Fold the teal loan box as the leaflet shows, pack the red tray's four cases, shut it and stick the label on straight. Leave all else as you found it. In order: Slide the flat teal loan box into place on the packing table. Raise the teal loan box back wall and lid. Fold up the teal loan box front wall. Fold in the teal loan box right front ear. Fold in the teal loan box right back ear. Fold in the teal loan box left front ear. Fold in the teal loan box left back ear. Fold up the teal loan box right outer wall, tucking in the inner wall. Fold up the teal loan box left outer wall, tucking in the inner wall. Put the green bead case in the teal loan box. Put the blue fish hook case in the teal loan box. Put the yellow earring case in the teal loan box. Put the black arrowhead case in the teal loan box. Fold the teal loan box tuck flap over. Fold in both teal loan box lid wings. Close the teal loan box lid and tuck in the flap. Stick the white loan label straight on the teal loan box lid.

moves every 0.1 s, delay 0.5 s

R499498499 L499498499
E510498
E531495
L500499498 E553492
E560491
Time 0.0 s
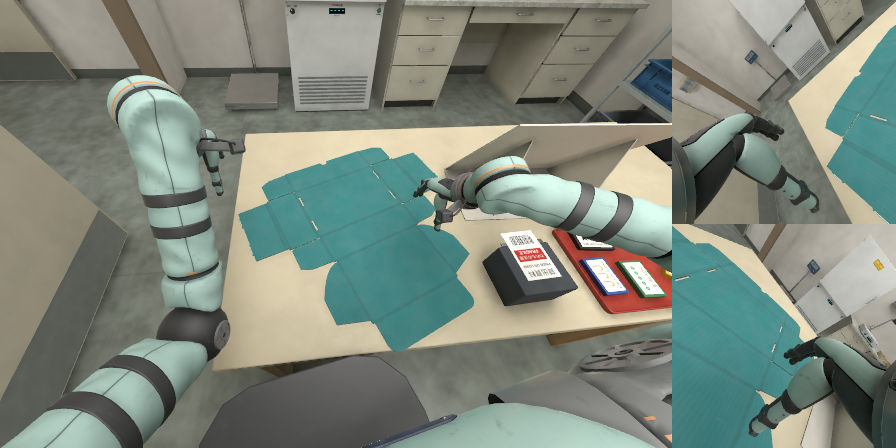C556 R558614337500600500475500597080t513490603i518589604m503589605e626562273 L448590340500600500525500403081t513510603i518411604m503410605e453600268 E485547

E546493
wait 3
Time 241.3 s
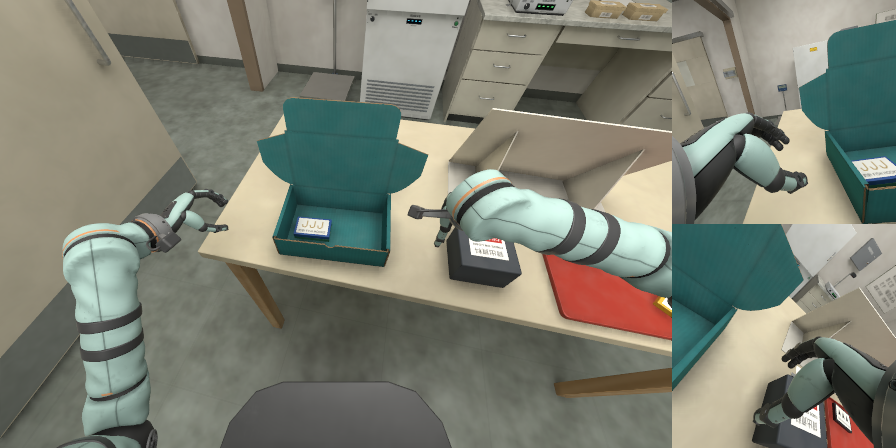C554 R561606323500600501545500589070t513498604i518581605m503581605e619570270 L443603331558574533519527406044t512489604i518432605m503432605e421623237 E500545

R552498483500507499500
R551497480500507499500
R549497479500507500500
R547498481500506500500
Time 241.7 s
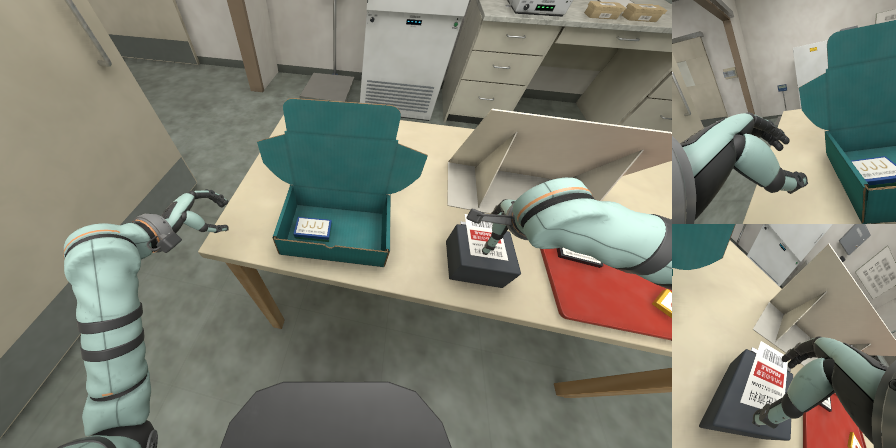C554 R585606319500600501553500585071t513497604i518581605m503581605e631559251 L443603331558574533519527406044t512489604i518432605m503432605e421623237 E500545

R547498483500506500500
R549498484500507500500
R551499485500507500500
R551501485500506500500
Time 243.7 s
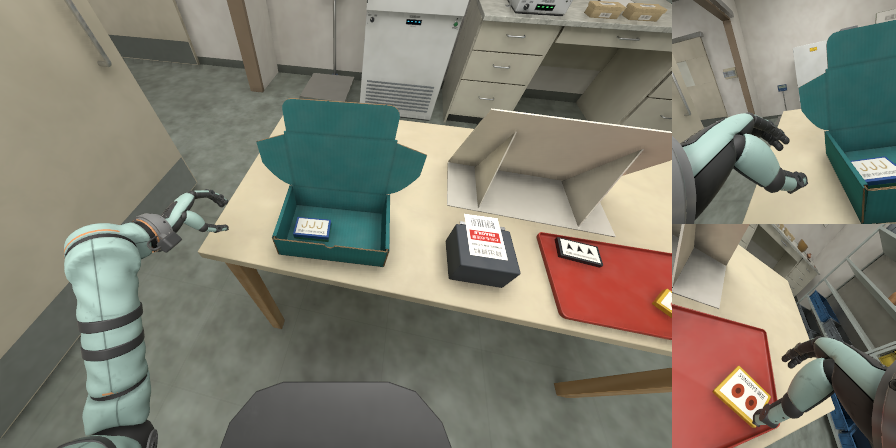C554 R683611288500600500584500555071t513497604i518581605m503581605e627517235 L443603332558574533519527406044t512489604i518432605m503432605e421623237 E500545

R498498499
hold
hold
R500516499
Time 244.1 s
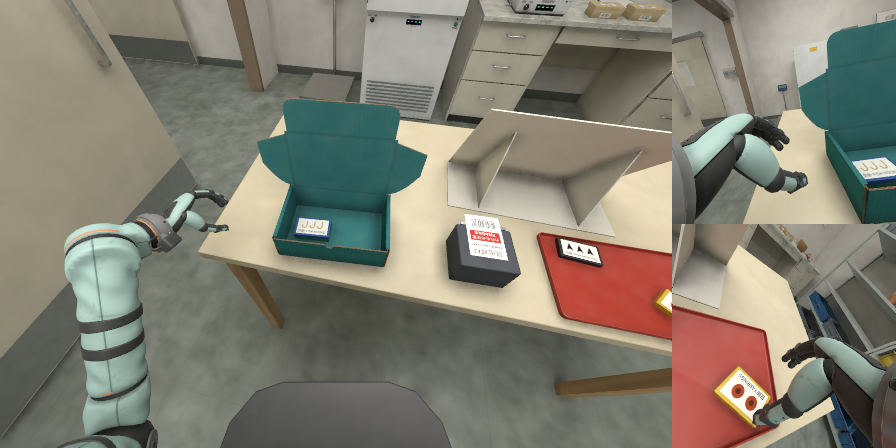C554 R683612288500600500584500555071t513497604i518581605m503581605e627517235 L443603332558574533519527406044t512489604i518432605m503432605e421623237 E500545

R501534499500501500500
R502539500
R502537500
R500528500
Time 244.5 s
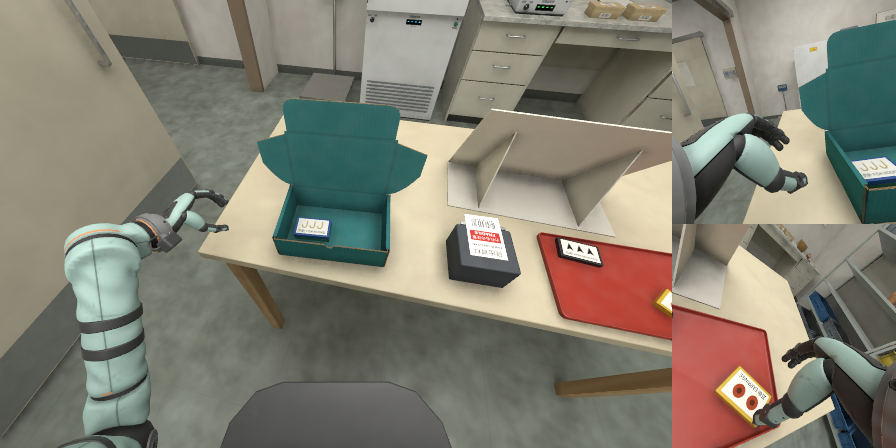C554 R683611288500600500584500555071t513497604i518581605m503581605e627517235 L443603332558574533519527406044t512489604i518432605m503432605e421623237 E500545

R499516500
R499509500
R499505499
R499502499
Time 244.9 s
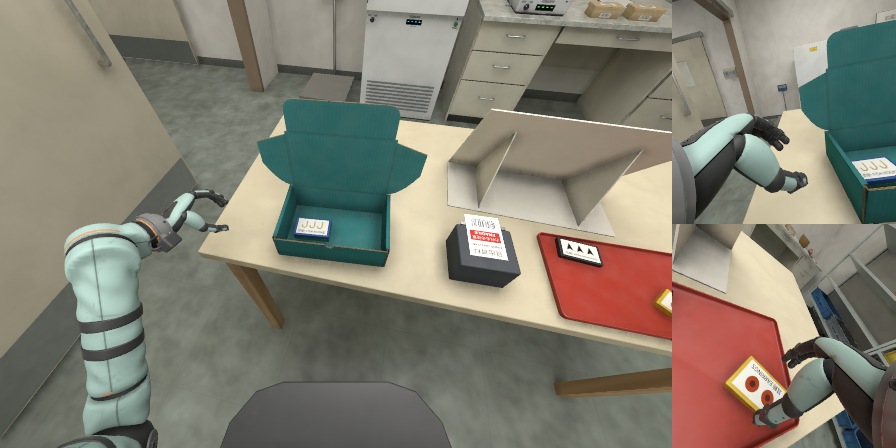C554 R683628288500600500584500554071t513497604i518581605m503581605e633534231 L443603332558574533519527406044t512489604i518432605m503432605e421623237 E500545

hold
Rm500501500
Rt500504500i500496500m500497500
Rt500510500i500491500m500491500
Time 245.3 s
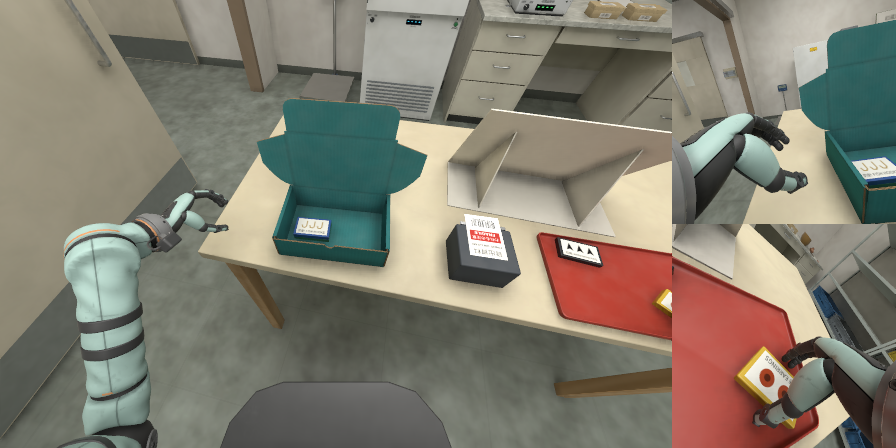C554 R683634289500600500584500554071t513497604i518581605m503581605e635541229 L443603332558574533519527406044t512489604i518432605m503432605e421623237 E500545

Rt500513500i500487500m500488500
Rt500512500i500489500m500488500
Rt500503500i500498500m500499500
Rt500511500i500495500m501500500
Rt501519498i499490499m500498499
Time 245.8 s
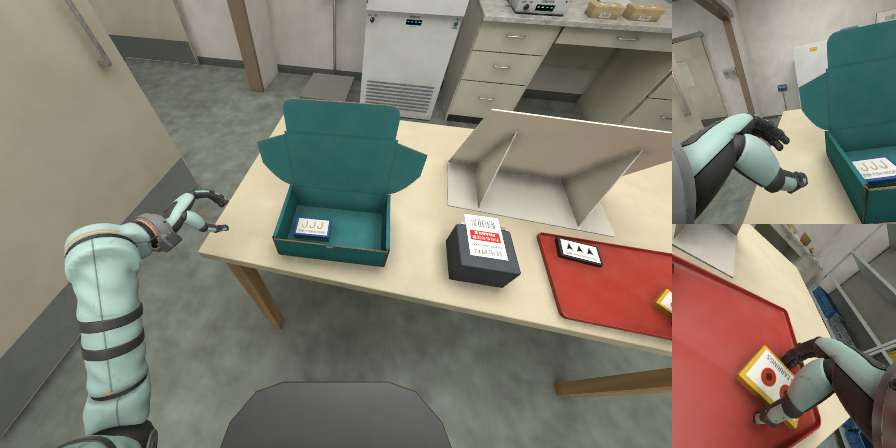C554 R684634289500600500584500554063t513501604i518577605m503578605e635541229 L443603332558574533519527406044t512489604i518432605m503432605e421623237 E500545

Rt501522498i499487499m500495500
Rt502522497i499485498m500492499
Ri500484498
R499498499
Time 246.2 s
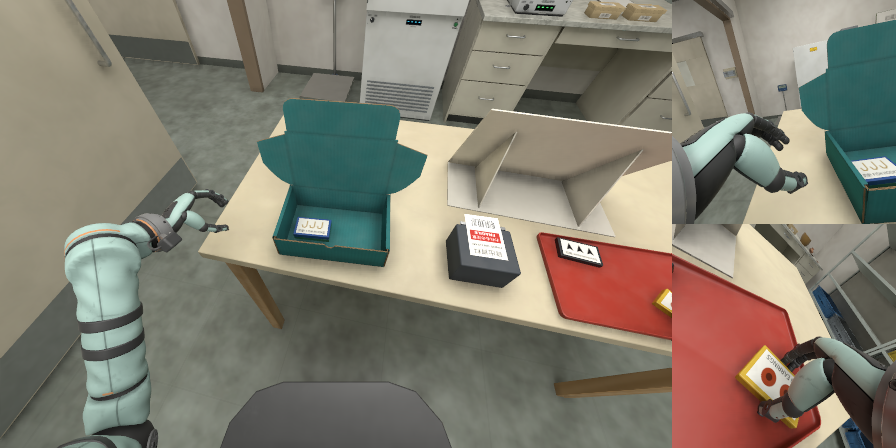C554 R684634289500600500584500554052t513506604i518571605m503572605e635541229 L443603332558574533519527406044t512489604i518432605m503432605e421623237 E500545

R499494499
R499487499
R499476499
R499469498
R498477498
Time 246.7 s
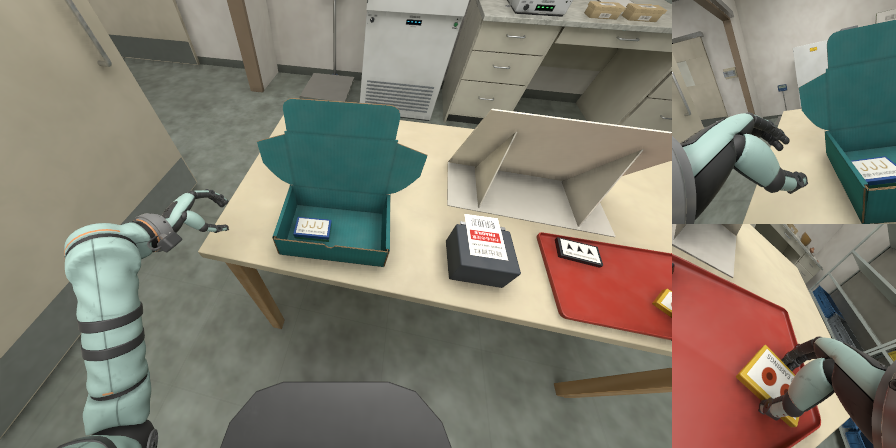C554 R683634289500600500584500554050t513508605i518571605m504572605e635541229 L443603332558574533519527406044t512489604i518432605m503432605e421623237 E500545

hold
hold
hold
R483483504500498500500
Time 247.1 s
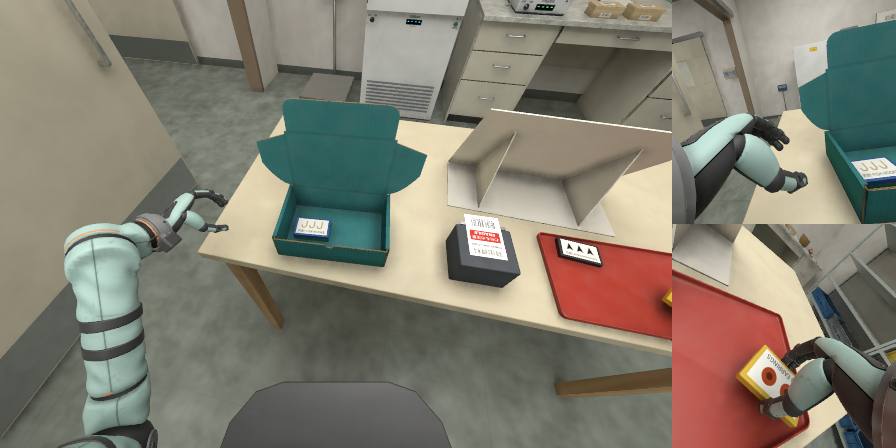C554 R683626289500600500584500554050t513508605i518571605m504572605e633532231 L443603332558574533519527406044t512489604i518432605m503432605e421623237 E500545

R465469509500495500500
R458466510500494500500
R457468510500494500500
R455474510500494500500
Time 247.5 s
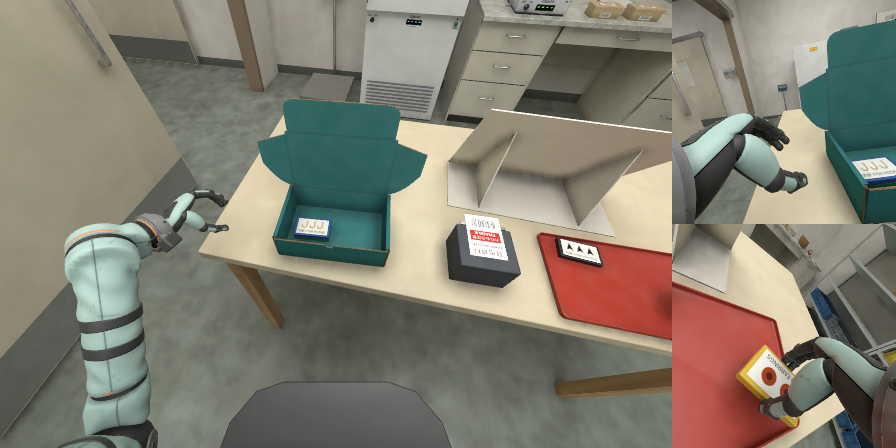C554 R683624288500600500584500554050t513508605i518571605m504572605e632530232 L443603332558574533519527406044t512489604i518432605m503432605e421623237 E500545

R453482511500494501500
R451490512500493501500
R449496513500492501500
R449498513500492501500
